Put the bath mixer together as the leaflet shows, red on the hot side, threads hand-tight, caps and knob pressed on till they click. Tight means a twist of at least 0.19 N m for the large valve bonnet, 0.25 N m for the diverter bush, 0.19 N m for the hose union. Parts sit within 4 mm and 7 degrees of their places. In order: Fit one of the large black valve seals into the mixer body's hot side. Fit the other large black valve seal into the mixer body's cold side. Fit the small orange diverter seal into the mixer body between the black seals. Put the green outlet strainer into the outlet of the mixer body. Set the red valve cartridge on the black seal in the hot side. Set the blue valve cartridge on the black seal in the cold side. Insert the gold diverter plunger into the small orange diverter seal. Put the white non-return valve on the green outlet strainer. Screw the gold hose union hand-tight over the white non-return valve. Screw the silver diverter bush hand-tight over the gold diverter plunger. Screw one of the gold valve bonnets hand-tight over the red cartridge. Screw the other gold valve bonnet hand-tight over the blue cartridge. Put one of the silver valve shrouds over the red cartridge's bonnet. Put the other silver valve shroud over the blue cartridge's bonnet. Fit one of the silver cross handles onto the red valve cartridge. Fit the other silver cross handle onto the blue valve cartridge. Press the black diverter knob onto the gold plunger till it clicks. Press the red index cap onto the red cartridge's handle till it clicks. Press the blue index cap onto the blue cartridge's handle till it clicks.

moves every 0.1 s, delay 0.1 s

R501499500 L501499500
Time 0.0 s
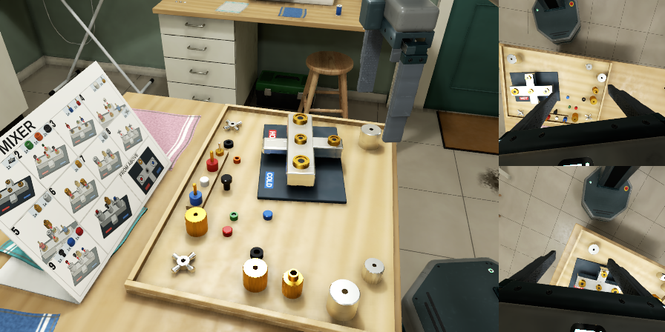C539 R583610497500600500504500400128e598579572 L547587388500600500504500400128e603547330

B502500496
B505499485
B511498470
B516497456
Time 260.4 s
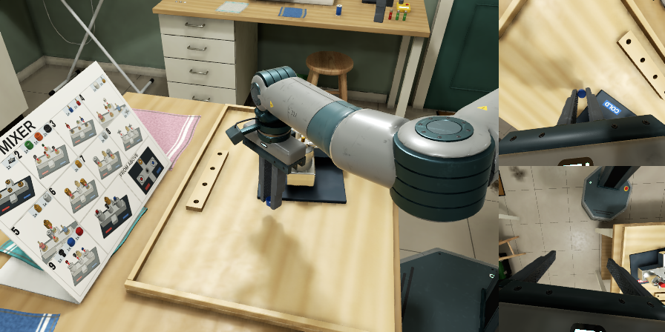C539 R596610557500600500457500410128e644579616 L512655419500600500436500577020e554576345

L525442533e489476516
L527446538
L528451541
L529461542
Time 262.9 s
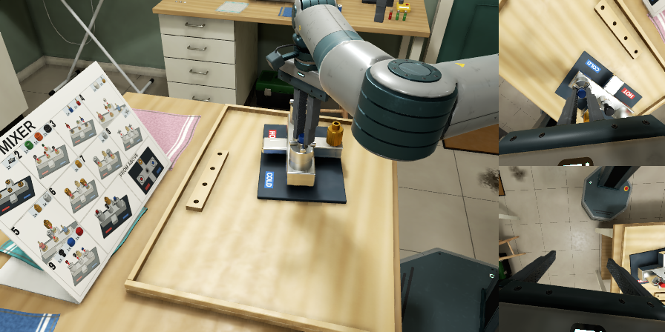C539 R596610557500600500457500410128e644580616 L529638443500600500436500577020e545568359

hold
L501502500
L501504500
L502505500
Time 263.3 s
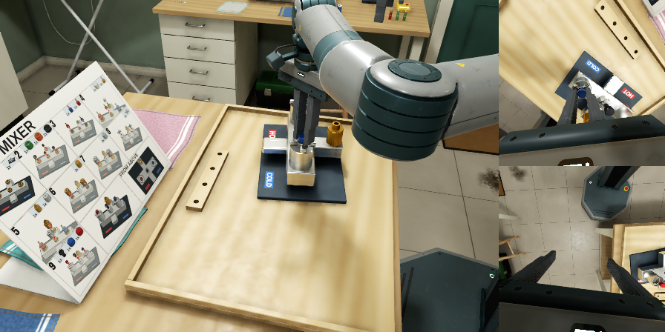C539 R596610557500600500457500410128e644580616 L529638443500600500436500577020e545568359

L502506500500500500504
hold
hold
hold
hold
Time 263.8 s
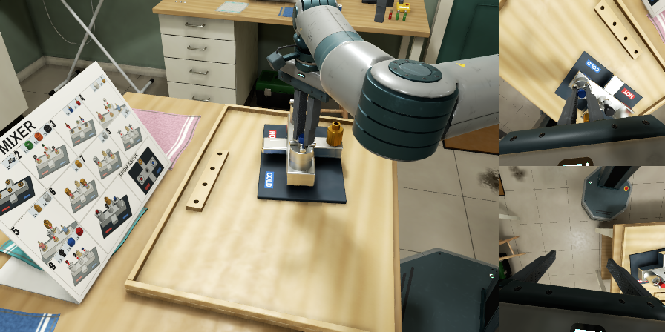C539 R596610557500600500457500410128e644580616 L529638443499600500436500577020e545568359

L501499500500500500500
hold
hold
hold
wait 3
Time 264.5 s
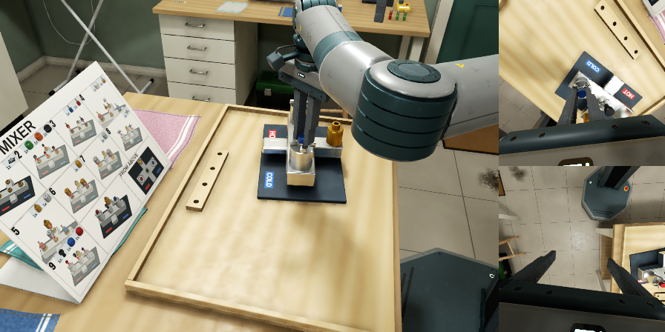C539 R596610557500600500457500410128e644580616 L529638443500600500436500577020e545568359

hold
L501499500500500500517
hold
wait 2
L502497500500500500505
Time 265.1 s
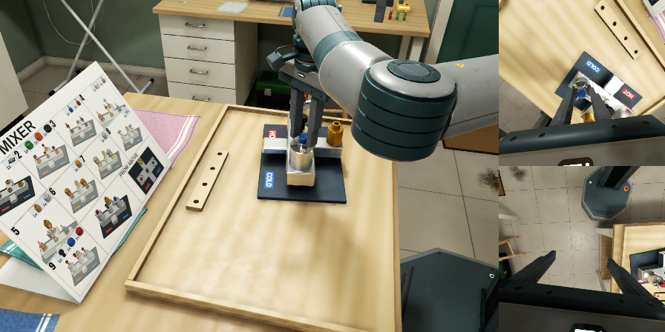C539 R596610557500600500457500410128e644580616 L529638443500600500436500577037e545568359

L502487501
L503473501500500500506
L509460498
L518453494500500500506
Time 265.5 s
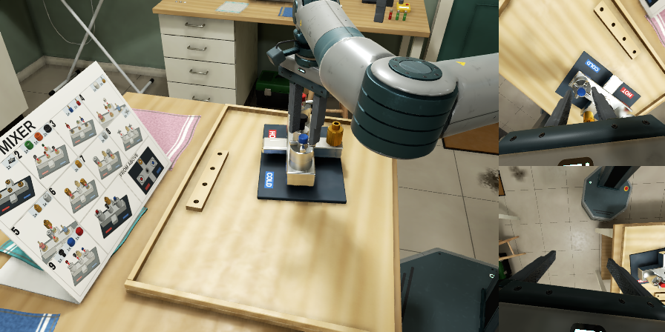C539 R596610557500600500457500410128e644580616 L530633443500600500436500577048e545565359

L532453490
L543458487500500499503e511481488
L543467487e511482489
L536476489e508488492
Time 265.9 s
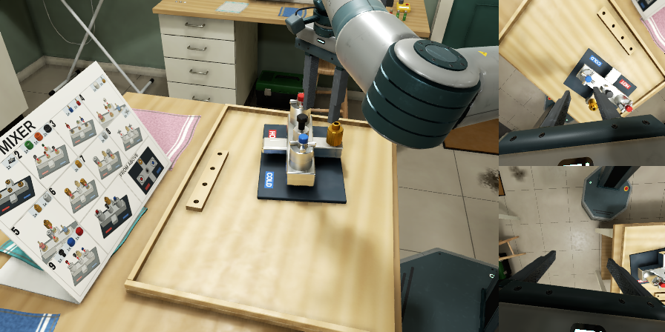C539 R596610557500600500457500410128e644580616 L542616439499600500436499577057e549558354

L523486494
hold
L504498499
hold
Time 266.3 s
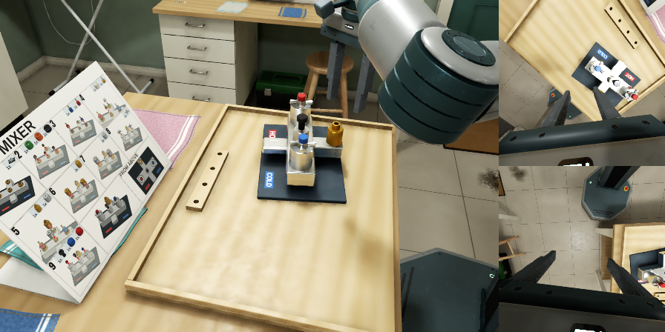C539 R596610557500600500457500410128e644580616 L548612437500600500436500577057e551557353

hold
L502499500
hold
hold
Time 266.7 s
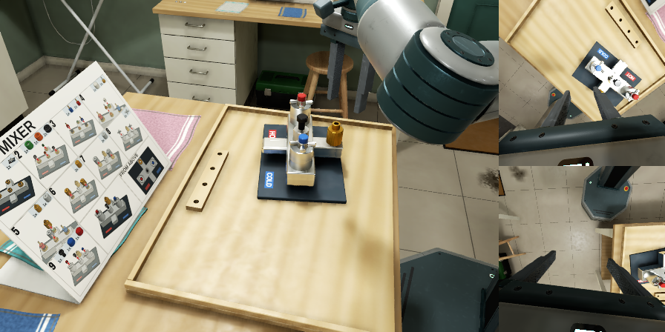C539 R596610557500600500457500410128e644580616 L548612437500600500436500577057e551557353

hold
hold
hold
hold
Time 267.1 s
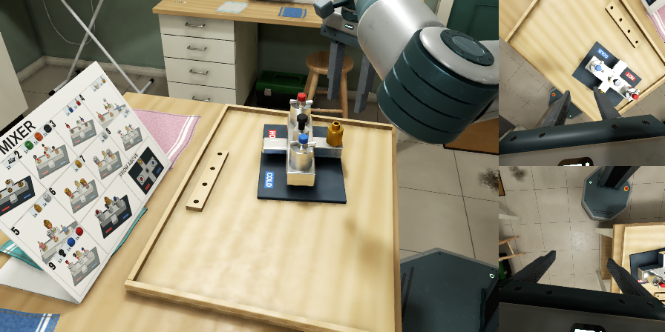C539 R596610557500600500457500410128e644580616 L548612437500600500436500577057e551557353

hold
hold
hold
hold
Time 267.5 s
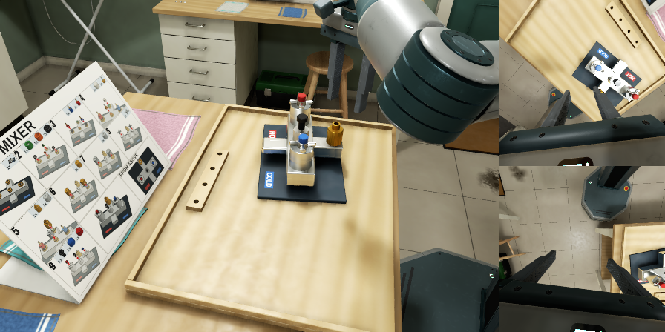C539 R596610557500600500457500410128e644580616 L548612437500600500436500577057e551557353

done
